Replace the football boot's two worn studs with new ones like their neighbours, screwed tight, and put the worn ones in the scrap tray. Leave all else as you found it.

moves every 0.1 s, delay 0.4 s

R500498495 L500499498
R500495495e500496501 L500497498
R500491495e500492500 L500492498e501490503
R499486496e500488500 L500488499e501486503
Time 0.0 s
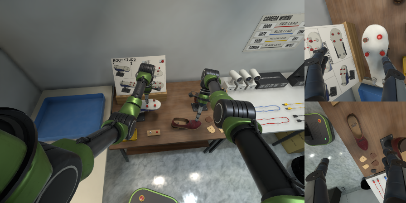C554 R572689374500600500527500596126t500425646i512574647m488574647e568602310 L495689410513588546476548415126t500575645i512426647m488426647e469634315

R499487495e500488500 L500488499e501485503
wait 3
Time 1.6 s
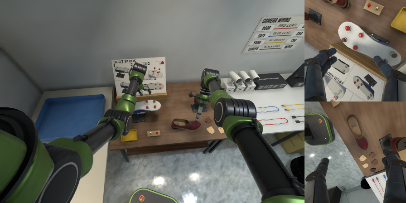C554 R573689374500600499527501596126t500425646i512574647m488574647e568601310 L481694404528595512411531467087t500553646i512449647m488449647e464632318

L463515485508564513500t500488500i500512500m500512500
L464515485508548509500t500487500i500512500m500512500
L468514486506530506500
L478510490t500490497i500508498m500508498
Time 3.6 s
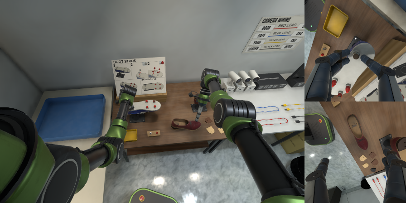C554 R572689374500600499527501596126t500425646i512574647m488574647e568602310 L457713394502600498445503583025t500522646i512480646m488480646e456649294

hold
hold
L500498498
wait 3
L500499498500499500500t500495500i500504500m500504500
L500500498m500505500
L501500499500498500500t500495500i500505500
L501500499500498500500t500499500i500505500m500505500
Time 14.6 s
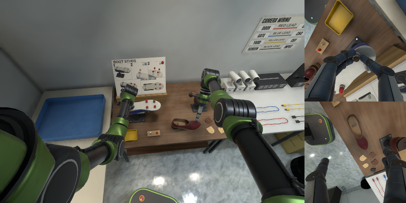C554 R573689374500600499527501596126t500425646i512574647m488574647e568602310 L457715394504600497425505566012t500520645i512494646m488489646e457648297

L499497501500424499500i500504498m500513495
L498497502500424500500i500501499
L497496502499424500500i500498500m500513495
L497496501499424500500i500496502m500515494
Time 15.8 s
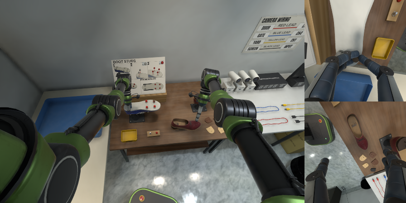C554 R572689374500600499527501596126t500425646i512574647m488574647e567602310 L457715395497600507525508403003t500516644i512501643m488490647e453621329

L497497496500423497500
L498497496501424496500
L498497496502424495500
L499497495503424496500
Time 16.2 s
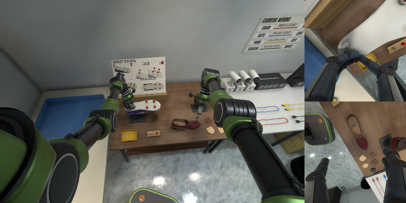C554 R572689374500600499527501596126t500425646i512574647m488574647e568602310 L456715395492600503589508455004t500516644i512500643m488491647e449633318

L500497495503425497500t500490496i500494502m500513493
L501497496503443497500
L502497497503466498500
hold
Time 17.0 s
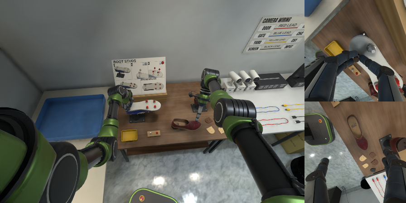C554 R573689374500600499527501596126t500425646i512574647m488574647e568602310 L456715394498600496557504582006t500517644i512497644m488491646e450649294

L500496498t500499500i500500499m500501500
L500495498501509500500t500501500i500498500m500499500
L500495498500531500500t500502500i500497500m500498500
L500494499499552501500t500503499i500495500m500496499
L500495500499567501500t500505500i500491501m500492500
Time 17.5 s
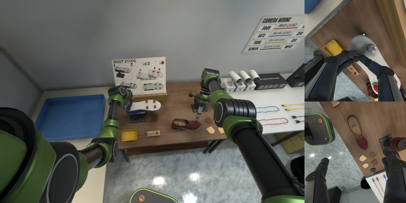C554 R573689374500600499527501596126t500425646i512574647m488574647e568602310 L456714394498600497554503584007t500517645i512496646m488491646e451650294

L501495501499573501500t500505500i500488501m500491500
L502496501500575501500t500505501i500490501
L502496500500575501500t500500501
L502497499500575501500t500497500i500497500
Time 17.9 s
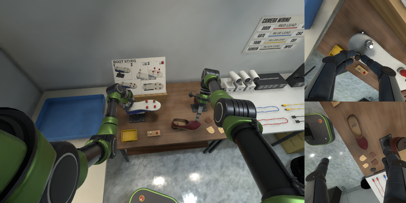C554 R573689374500600499527501596126t500425646i512574647m488574647e568602310 L456713394496600497580505560015t500522645i512492645m488488646e449648297

L502497498500575500500t500495500
L502498498499575500500i500499500
L502497498499575500500
L502497498499575500500
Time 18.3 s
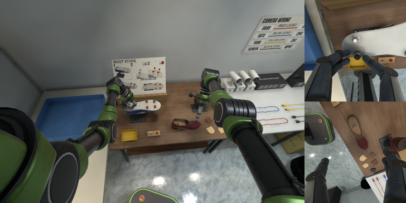C554 R573689374500600499527501596126t500425646i512574647m488574647e568602310 L456713395493600502598507481028t500526646i512481646m488480646e448640310

L502497497499575500500
L503497497499575500500i500498501
L502498497499575501500
L502498496499575501500
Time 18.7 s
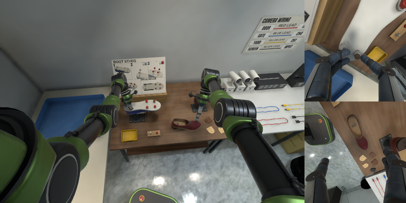C554 R573689374500600499527501596126t500425646i512574647m488574647e568602310 L456713395496600507550508414024t500522646i512480646m488480646e450629322

L502498496500575501500m500498501
L501498496500575501500m500497501
L501498496500575502500
L500498497500575502500
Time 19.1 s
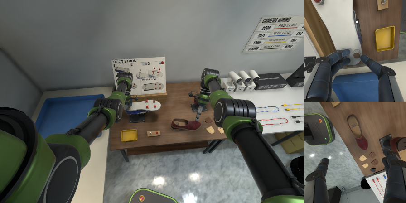C554 R573689374500600499527501596126t500425646i512574647m488574647e568602310 L456713395503600507470508405023t500521646i512480647m488483645e455624327

L500498497501575503500
L500498497501575504500
L500499497502575504500
L500500497502575503500
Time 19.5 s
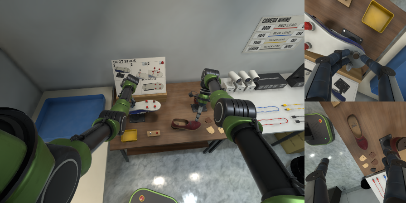C554 R572689374500600499527501596126t500425646i512574647m488574647e568602310 L457713395508600504414508450025t500521646i512480647m488480646e459633317

L499501497503575502500
L499502497503574501500
L498502498503566501500
L498500500503545500500
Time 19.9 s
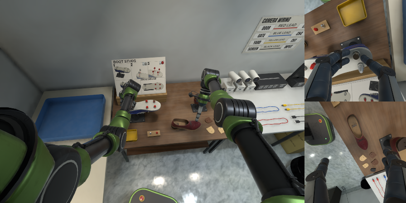C554 R572689374500600499527501596126t500425646i512574647m488574647e568602310 L457713394505600497409506542025t500521646i512480647m488479646e459644304

hold
L500499500
hold
hold
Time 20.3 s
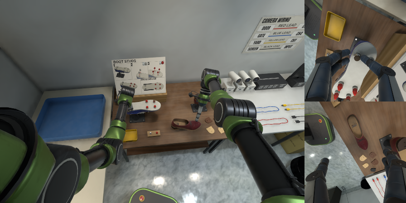C554 R573689374500600499527501596126t500425646i512574647m488574647e568602310 L457714394501600496466504594025t500521646i512480647m488479646e455650293

L501500499500498500500t500498500i500502500m500501500
L500500499500495500500t500495500i500506500m500505500
L501500499500494500500t500495500
L501500499500493500500t500495500i500506500m500505500
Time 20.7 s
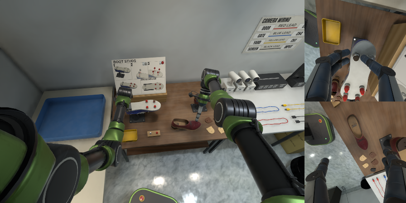C554 R573689374500600499527501596126t500425646i512574647m488574647e568601310 L456714394501600497479503598025t500521646i512480647m488479646e454651291

Lt500500499i500506500m500505500
Lt500501500i500506500m500505500
Li500506500m500505500
L500500499500496500500i500506500m500505500
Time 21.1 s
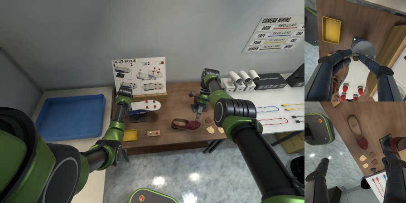C554 R573689374500600499527501596126t500425646i512574647m488574647e568602310 L456714394501600498474503597017t500518646i512484647m488483646e454651292

L501500499500478500500i500506500m500505500
L501500499500457500500t500498499i500501499m500501499
L501499500500440500500t500494498i500503498m500503498
L500498501499431499500t500491497i500504498m500504498
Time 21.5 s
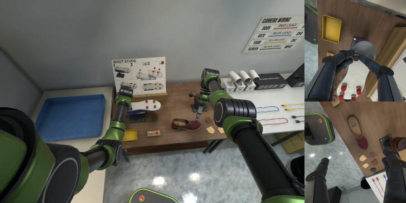C554 R573689374500600499527501596126t500425646i512574647m488574647e568601310 L457714394501600497471503596012t500519646i512491647m488489647e455651292

L500498501499427499500t500489496i500506497m500506497
L501497502499426498500t500489496i500506497m500508497
L501497502500426499500t500489496m500510496
L501497502500426499500m500511496
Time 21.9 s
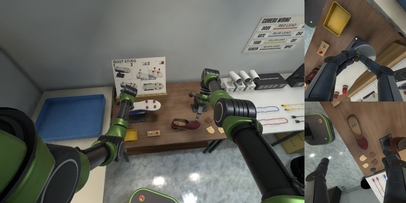C554 R573689374500600499527501596126t500425646i512574647m488574647e568602310 L457715394503600497431504572008t500518645i512495646m488491646e457649296

L501496503500426500500t500490496i500501499m500512495
L501497503500426500500m500513495
L500497503500426500500i500498501
L499497502500425500500
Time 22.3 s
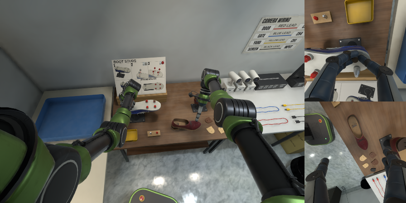C554 R573689374500600499527501596126t500425646i512574647m488574647e568602311 L457715394507600499401507508004t500515644i512500644m488489646e459641309

L498496501500425500500e487444544
Re500501499 L497496501500425499500e484459531
L497496500500425499500e481488509
L497496499500425499500
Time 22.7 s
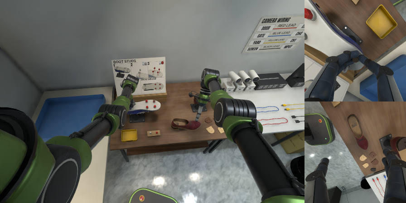C554 R572689374500600500527500596126t500425646i512574647m488574647e568602311 L457715395504600506434507425003t500516645i512501643m488491646e459629323

L497496499500426499500
L497496498501426499500
L497497498501426498500
L497497497501425498500
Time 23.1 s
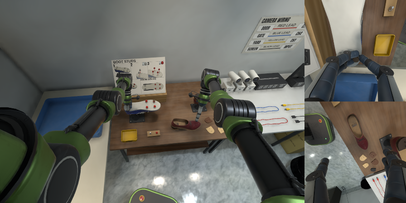C554 R572689374500600499527501596126t500425646i512574647m488574647e568602310 L457715395499600507501507400004t500517645i512500644m488492646e454617332

L498497497501425497500
L498497497501425497500
L499497496501425496500
L499497496502425496500
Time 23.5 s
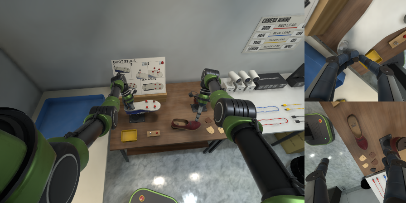C554 R572689374500600499527501596126t500425646i512574647m488574647e568601310 L456715395493600504581508441004t500517645i512500644m488492646e449630321

L500497496503425496500
L501497496503428497500t500487495i500498501m500510495
L502497497503447497500
L502497498503470498500
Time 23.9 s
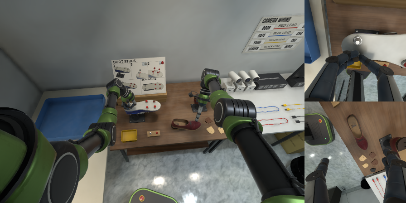C554 R572689374500600499527501596126t500425646i512574647m488574647e568602310 L456715394494600498598507521004t500517645i512499644m488492646e448641307

hold
hold
hold
hold
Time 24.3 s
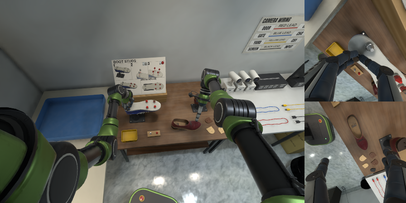C554 R573689374500600499527501596126t500425646i512574647m488574647e568602310 L456714394498600497560504580004t500516645i512499645m488491646e450649295

L501496497t500493498i500500501m500507497
L501495497500504500500t500499500i500501500m500501500
L501494497500523500500t500502500i500499500m500499500
L501494498500546501500t500502500i500497500m500497500
L501494498500563501500t500503500i500495500m500496500
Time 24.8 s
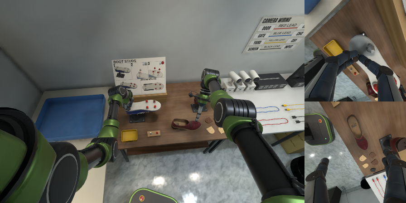C554 R573689374500600499527501596126t500425646i512574647m488574647e568602310 L457714394499600498554503584004t500516645i512498645m488491646e451650294

L502494500500572502500t500506499i500489500m500491500
L502496501500574502500t500506499i500483500m500492500
L502496501500575502500t500505500
L502497501499575501500t500500501i500492501m500497501
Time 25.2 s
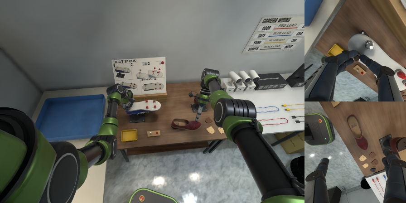C554 R573689374500600499527501596126t500425646i512574647m488574647e568602310 L456714394497600497576504564010t500520646i512495646m488489646e450648296

L501498500499575500500t500496501i500498501
L501498499499575499500m500499500
L502497497499575499500
L502497497499575500500
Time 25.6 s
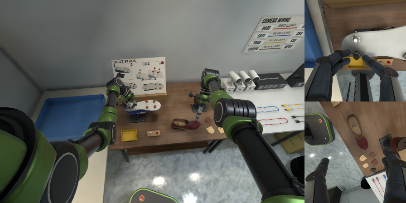C554 R573689374500600499527501596126t500425646i512574647m488574647e568602310 L456713395492600502599508487028t500526645i512480646m488481646e448641309

L502497497499575500500
L505497498499575500500
L503498498499575501500
L502498497499575501500
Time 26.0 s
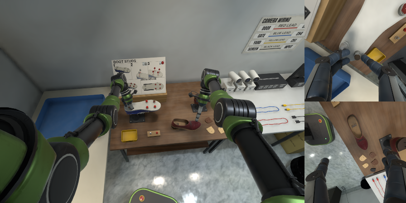C554 R573689374500600499527501596126t500425646i512574647m488574647e568602310 L456713395496600507556508417025t500522646i512480646m488480647e450629322

L502498497500576501500m500497501
L501498497500576501500m500495502
L501498496500575501500
L500498496501575502500m500499500
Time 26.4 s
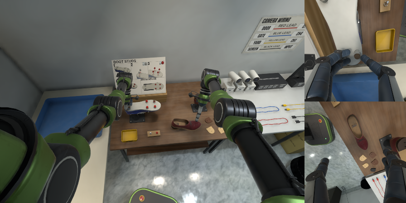C554 R573689374500600499527501596126t500425646i512574647m488574647e568602310 L456713395502600507476508403023t500522646i512480647m488484645e455622328

L500498496501575503500
L499498497501575503500
L499499497501575504500
L499500497502575504500
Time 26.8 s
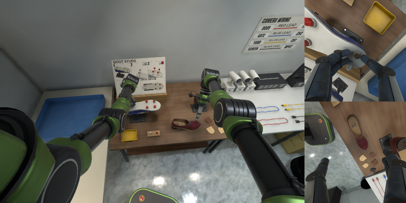C554 R572689374500600499527501596126t500425646i512574647m488574647e568602310 L457713395508600503411508454025t500522646i512480647m488479647e459632319

L499501497503575503500
L499501498503574501500
L499501499503570500500
L498501500503551500500
